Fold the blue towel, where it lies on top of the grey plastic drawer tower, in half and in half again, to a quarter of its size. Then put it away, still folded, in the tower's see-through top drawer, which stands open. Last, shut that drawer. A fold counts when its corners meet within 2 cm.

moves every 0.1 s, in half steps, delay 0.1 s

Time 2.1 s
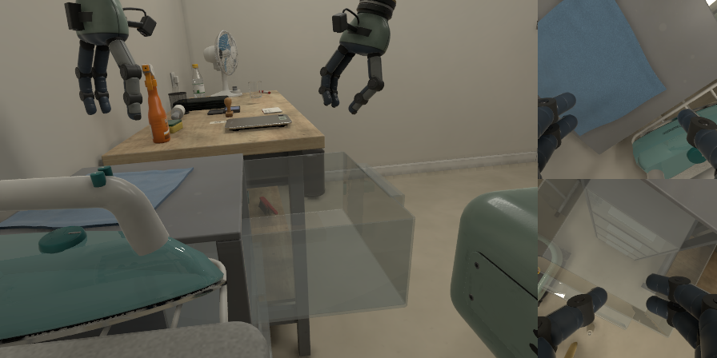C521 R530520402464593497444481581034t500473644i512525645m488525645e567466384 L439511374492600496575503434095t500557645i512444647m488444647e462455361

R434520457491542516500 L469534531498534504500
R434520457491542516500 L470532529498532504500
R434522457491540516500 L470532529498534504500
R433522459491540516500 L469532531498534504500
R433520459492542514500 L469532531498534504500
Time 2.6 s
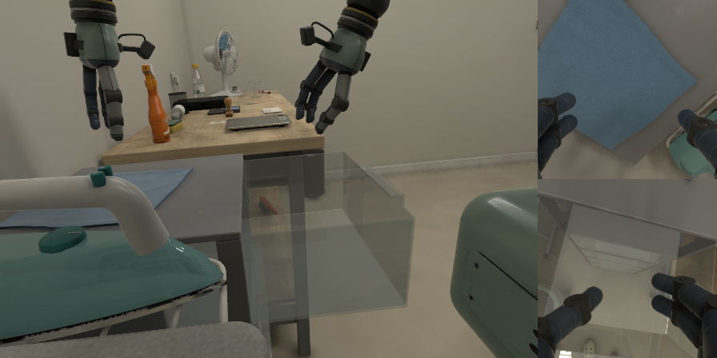C521 R515524393455589504474482595045t500468645i512530647m488530647e560472372 L432518381489599496556503418095t500557645i512444647m488444647e457462367

R438520459491540513500 L472532530498530504500
R443516462493536512500 L475528525498528504500
R456514472494528511500 L480520521498522504500
R469508478495520509500 L486514513499518502500
R482504488497512505500 L492506510
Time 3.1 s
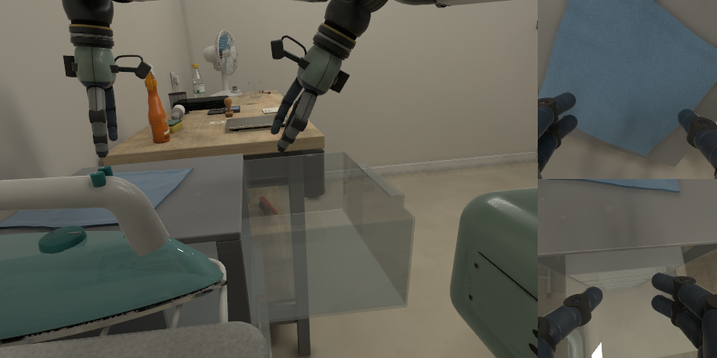C521 R502529385449585512503487599045t500468645i512530647m488530647e552478361 L426525387487599497537502407095t500557645i512444647m488444647e452467372

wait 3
R503498499 L503498499
hold
hold
R504496500 L504496500
L504494500
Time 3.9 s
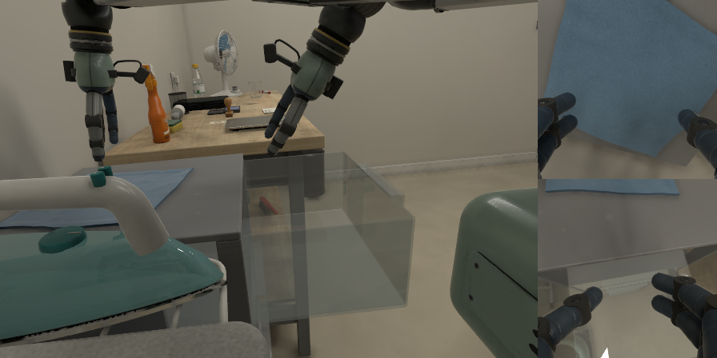C521 R499530383448584514508488599045t500468645i512530647m488530647e550479359 L424527388486599498532503405095t500557645i512444647m488444647e451469372

hold
L503496499
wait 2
L500506500
L500516500
L496536498
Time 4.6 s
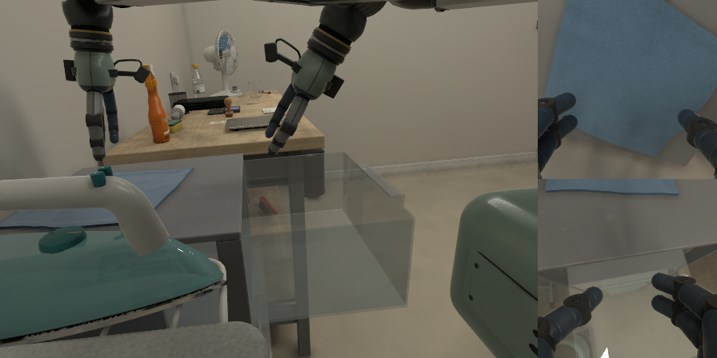C521 R500529383448584514508488599045t500468645i512530647m488530647e551479359 L425526388486599498532503405095t500557645i512444647m488444647e452469372

L494552499
L494564499
L493566501
L494560499
L494550499
